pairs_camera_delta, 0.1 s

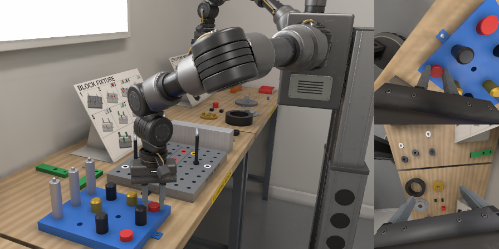R 87 -305 1563, -3 95 32, -97 -10 22, 110. L -86 207 876, -3 95 32, -99 2 -14, 29. Base. Camera 514, 3 -95 -32

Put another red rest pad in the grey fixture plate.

R: position x=+0 y=+0 z=+0 | L: position x=+0 y=-14 z=-5 rotation rx=+0.0 ry=+0.0 rz=+0.1 grip=-12
